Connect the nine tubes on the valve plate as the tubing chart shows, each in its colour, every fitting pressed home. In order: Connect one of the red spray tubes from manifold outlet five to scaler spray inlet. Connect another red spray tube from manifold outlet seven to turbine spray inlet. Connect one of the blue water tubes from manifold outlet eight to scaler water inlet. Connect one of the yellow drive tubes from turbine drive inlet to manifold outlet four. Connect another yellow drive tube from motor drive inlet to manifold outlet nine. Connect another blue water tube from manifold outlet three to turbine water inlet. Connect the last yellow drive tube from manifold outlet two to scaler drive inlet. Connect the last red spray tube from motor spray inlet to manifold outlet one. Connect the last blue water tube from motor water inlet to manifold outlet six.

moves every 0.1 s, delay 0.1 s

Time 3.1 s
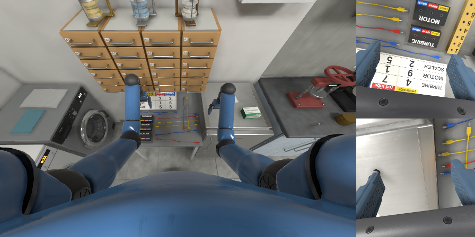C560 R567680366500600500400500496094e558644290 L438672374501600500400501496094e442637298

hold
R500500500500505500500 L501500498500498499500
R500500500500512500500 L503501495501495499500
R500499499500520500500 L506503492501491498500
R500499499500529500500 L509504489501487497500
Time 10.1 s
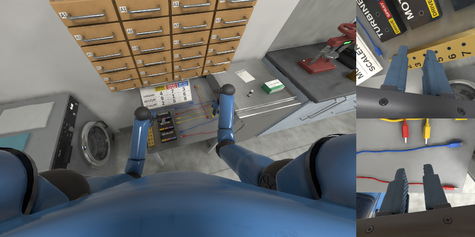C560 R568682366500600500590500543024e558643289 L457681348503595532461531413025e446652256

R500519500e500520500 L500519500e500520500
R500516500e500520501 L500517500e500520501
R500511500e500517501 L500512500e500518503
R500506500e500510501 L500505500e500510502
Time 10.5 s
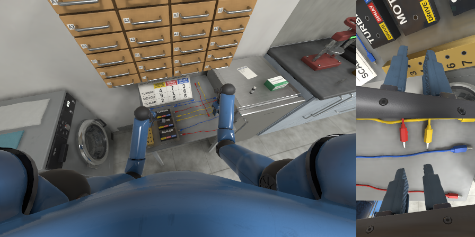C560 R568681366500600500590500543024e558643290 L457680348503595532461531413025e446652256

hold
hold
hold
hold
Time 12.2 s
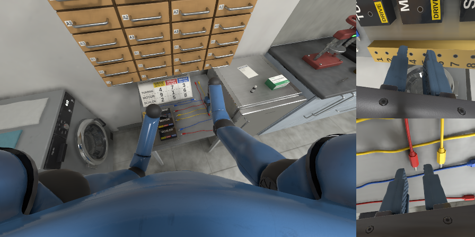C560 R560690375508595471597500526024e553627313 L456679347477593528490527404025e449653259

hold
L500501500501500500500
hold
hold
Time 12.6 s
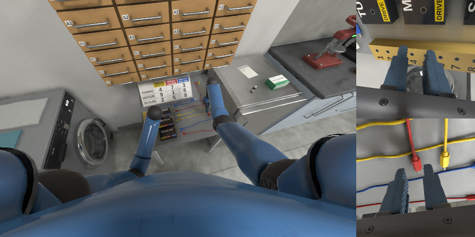C560 R559691376508595469597499525024e553626314 L456680347476592531491529405025e449653259

hold
hold
R501505498
R502509497501500501500
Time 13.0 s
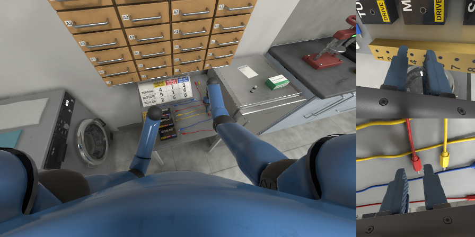C560 R559691376508595469597499525024e553626314 L456680347476592531491530405025e449653259

R502511497502499501500
R501511498
R500509499501500500500
R500507500
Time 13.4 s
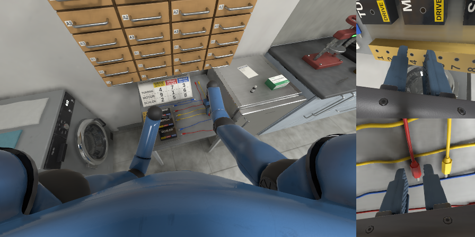C559 R560696375508595471597500526024e554628312 L456680347476592531491530405025e449653259

R500506501
R499504502
R499502503
R499502502
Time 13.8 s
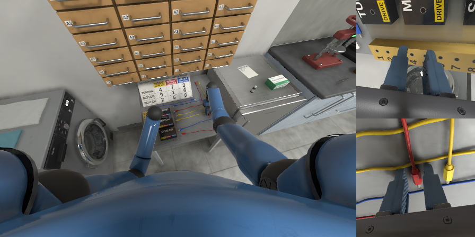C560 R560698375508596471597500525024e554627314 L456680347476592531491530405025e449653259

hold
hold
R500501501500500500476 L500500500
hold
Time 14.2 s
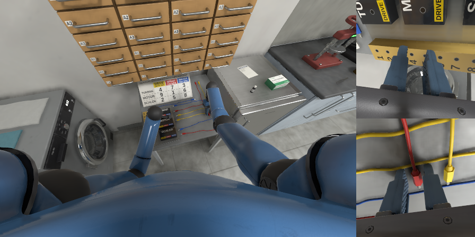C559 R560699376508596471597500525024e554626314 L456680347476592531491530405025e449653259

R500501500
hold
hold
hold
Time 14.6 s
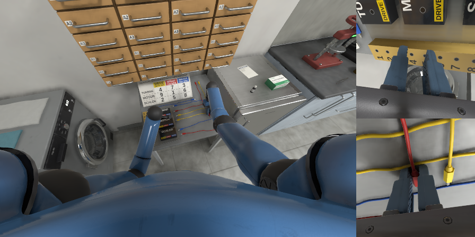C559 R560699376508596471597500525012e554626314 L456680347476592531491530405025e449653259

hold
R500496500
R500491500
R500487500
R501486499
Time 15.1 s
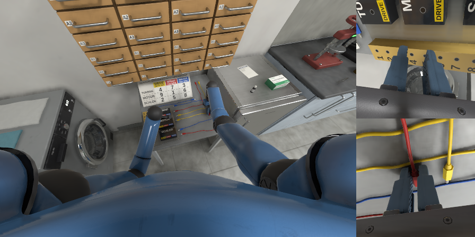C560 R560696376508596472597500525012e554627313 L456680347476592531491530405025e449653258

R501491499
hold
hold
R500496501503499500500
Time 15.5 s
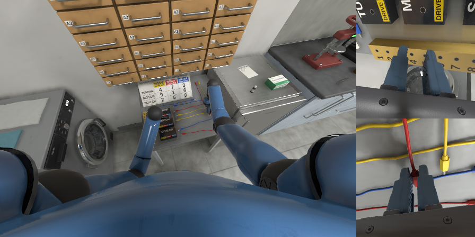C559 R560693376508596471597500525012e554627313 L456680347476592531491530405025e449653259

R500490501507497500500
R500483501511496499500
R500477501514495499500
R501474502516494500500
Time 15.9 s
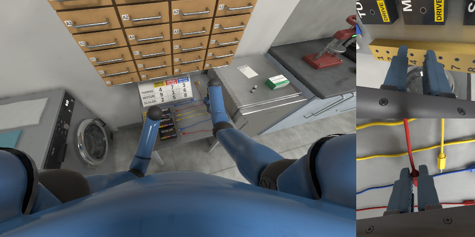C560 R560687376509598485595496530012e553635304 L456680347476592531491529405025e449653258

R501472504516493499500
R501469506516492498500
R501466509516491496500
R502464511514490494500
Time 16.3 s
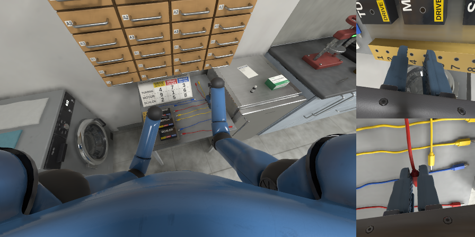C560 R560676378511599507592487537012e553640297 L456680347476592531491530405025e449653259

R502463512512489492500
R502462514511489491500
R503462516510489489500
R504462517508489488500
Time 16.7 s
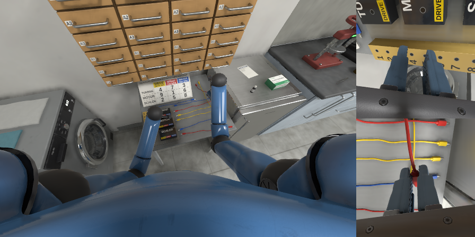C560 R561657384520593531581466548012e551641296 L456680347476592531491530405025e449653259

R504462516507489487500
R504462516507488487500
R502462515507488487500
R500462512507489487500
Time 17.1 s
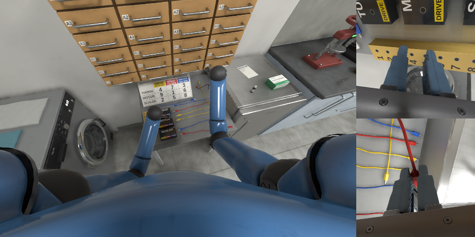C560 R563641391531583546563446556012e549638300 L456680347476592531491530405025e449653258

R498464509507490486500
R495464502507490486500
R492463495507490487500
R489465489507492487500
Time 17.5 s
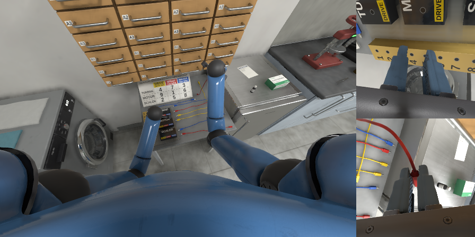C560 R561624394538571559540429558012e546638300 L456680347476592531491529405025e449653258

R485469484507493487500
R482475478507493488500
R480481475506494490500
R480488474506496492500
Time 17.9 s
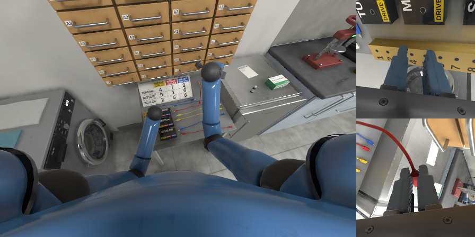C560 R554612386543556571519418554012e541641293 L456680347476592531491530405025e449653258

R480493474505497494500
R480496474504498496500
R480498476504499497500
R482499479503499497500
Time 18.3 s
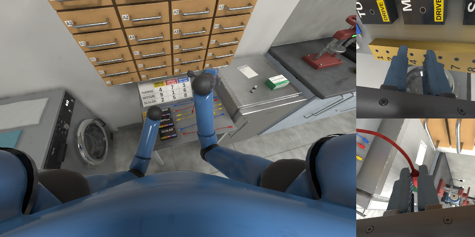C560 R546609375544548576510413548012e538645286 L456680347476592531491530405025e449653259

R484500481502499498500
R485500482
R486499483501500500500
R487499484502500500500
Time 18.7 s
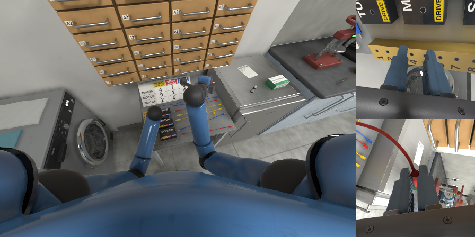C560 R538608367544543578507411545012e536647279 L456680347476592531491530405025e449653259

R489500485
R490499487
R491499489
R492500490501501500500
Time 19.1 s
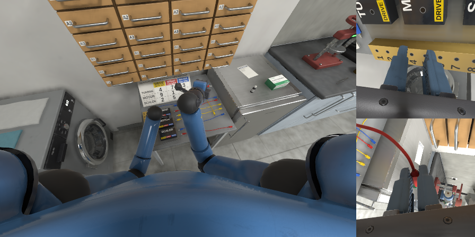C559 R533608359544542579507410544012e534648274 L456680347476592531491530405025e449653259

R493501492
R494500494
R496499495
R498499497
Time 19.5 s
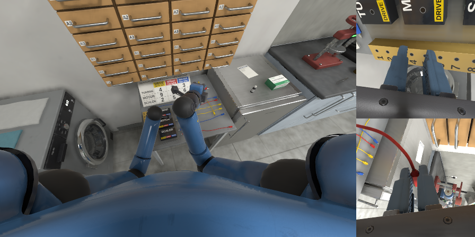C560 R530608356545541579507410543012e533649273 L456680347476592531491530405025e449653258

hold
R500500500
hold
hold
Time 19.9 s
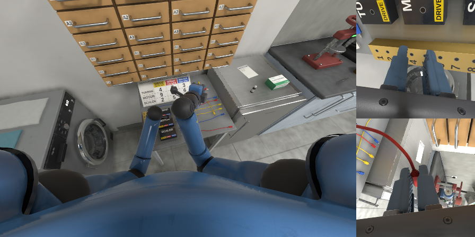C560 R529608355545541579507410543012e533649272 L456680347476592531491530405025e449653258

hold
hold
hold
hold
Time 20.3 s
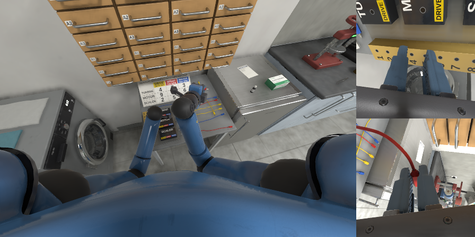C560 R529608356545541579507410543012e533649272 L456680347476592531491530405025e449653258

hold
hold
hold
hold
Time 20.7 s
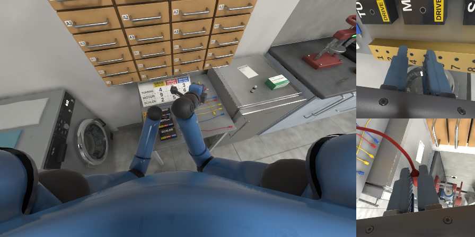C560 R529608356545541579507410543012e533649272 L456680347476592531491530405025e449653258

hold
hold
hold
hold
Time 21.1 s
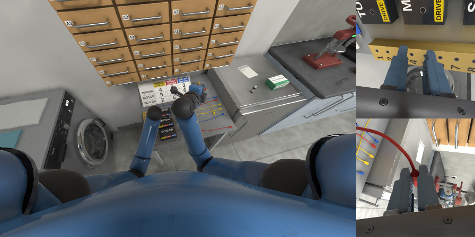C560 R529608356545541579507410543012e533649272 L456680347476592531491530405025e449653258

hold
hold
hold
hold
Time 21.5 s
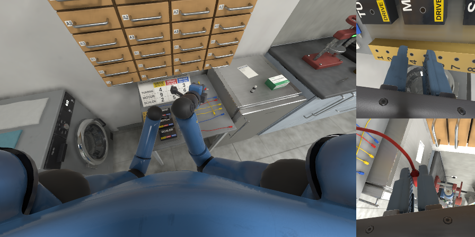C560 R529608356545541579507410543012e533649272 L456680347476592531491530405025e449653258

hold
hold
hold
hold
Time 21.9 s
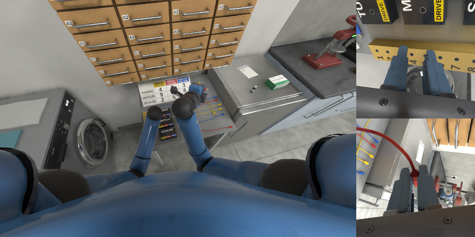C560 R529608356545541579507410543012e533649272 L456680347476592531491530405025e449653258

hold
hold
hold
hold
hold
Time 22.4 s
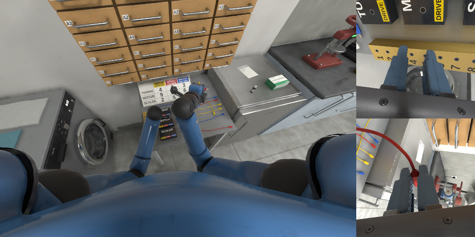C560 R529608356545541579507410543012e533649272 L456680347476592531491530405025e449653258

R503505500498499501500
R506512500496499501500
R509518499494499501500
R512523500492498501500
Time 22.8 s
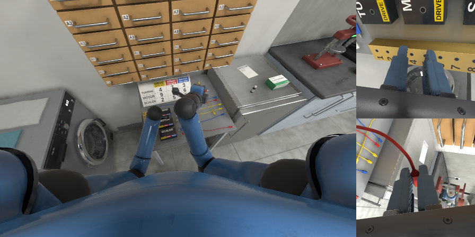C560 R532613356543546577508413548012e536650271 L456680347476592531491530405025e449653258

R519527501490497501500
R525528502489497502500
R533526502489497502500
R539523502488497501500
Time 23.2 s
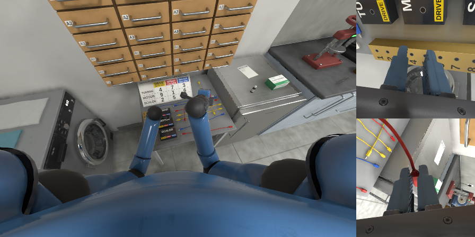C560 R541624356539557572507420560012e541651269 L456680347476592531491530405025e449653258

R541521501488497501500
R541521500488498501500
R540525500488498500500
R539530499487498500500 L502500500
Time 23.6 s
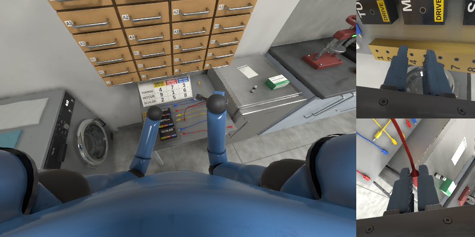C560 R559634357535570562506433574012e548652268 L456680347476592531491530405025e449653258

R536533499487498500500 L509500502
R532534499487498501500 L519500505
R529533499488499501500 L533501507499500500500
R526530499488500502500 L544502508498500500500
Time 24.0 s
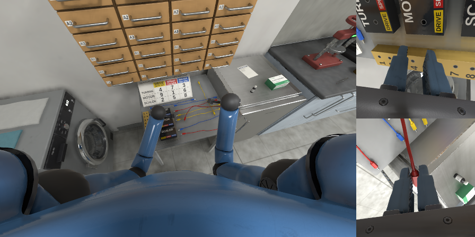C559 R574649357533582547504449586012e553652267 L462680349476592531491529405025e450653260

R524528498489500503500 L548503508497500500500
R523526497489500503500 L548504509496500500500
R523525496489500504500 L548505509495500500500
R523523495490499505500 L547506509494499500500
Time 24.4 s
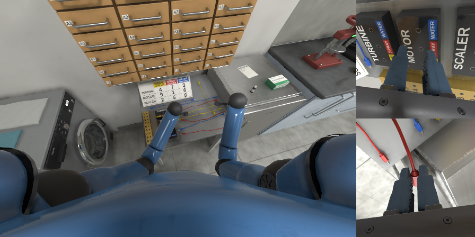C560 R585661356529590532505465593012e556652270 L484682352475593526491524403025e459649270

R523522494490499506500 L547507507493499500500
R521520493491499506500 L546507505493499499500
R514513494494500504500 L542507505493499499500
R506505496 L536507505492499500500
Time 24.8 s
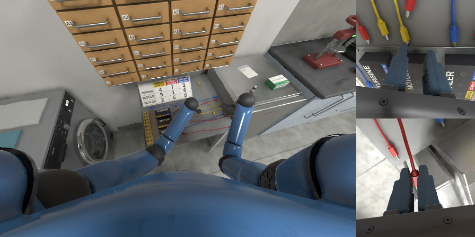C560 R595671353519596519507480598012e561650273 L506685356474595514493512401025e474639285

R501501499 L530507505493499499500
R499500500500500500500 L525506504494499499500
L519505502495499500500
L514503501497499499500
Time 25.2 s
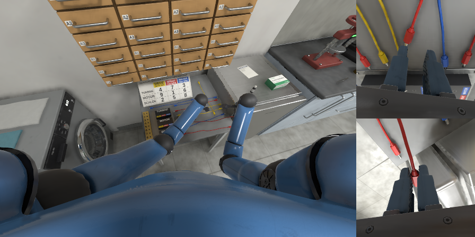C560 R595672353519596518507480598012e561650273 L517688357473596504495503400025e482631292

L508502501499499499500
hold
hold
hold
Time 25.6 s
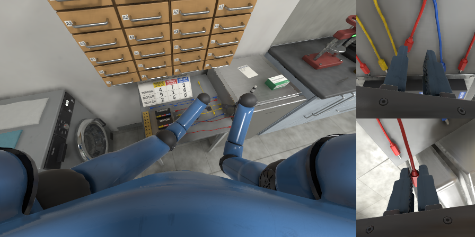C560 R595672353519596518507480598012e561650273 L520689358474596502496501400025e485627295

L498504502500503500500
L496510504500506501500
L495513505500508501500
L495513506500508501500
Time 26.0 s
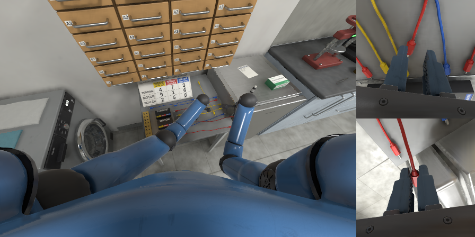C560 R595672353519596518507480598012e561650274 L519692359473596504490501401025e485627295

L496514504500506501500
L497513502500503500500
L498510501
L500507501
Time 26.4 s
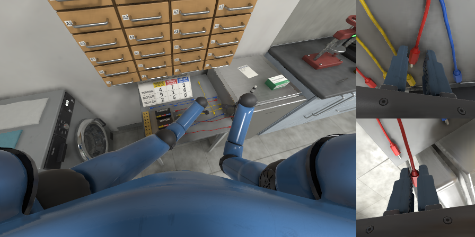C560 R595672353519596518507480598012e561650273 L517698360473596505482501402025e485626296

L500503500
hold
L500501500500501500500
L500501500500501500476
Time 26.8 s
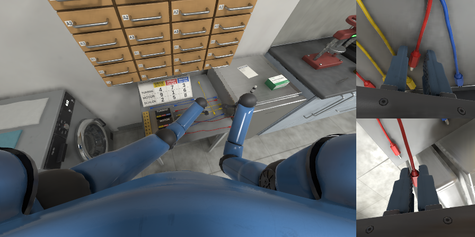C559 R595672353519596518507480598012e561650274 L517699361473596506482501402024e485626297

hold
hold
hold
hold
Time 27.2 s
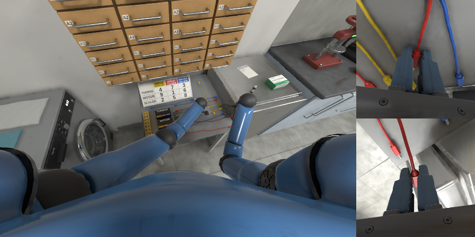C559 R595672353519596518507480598012e561650274 L517699361473596506482501402013e485626297

hold
L500500499
L501496499
L501491499
L502487500
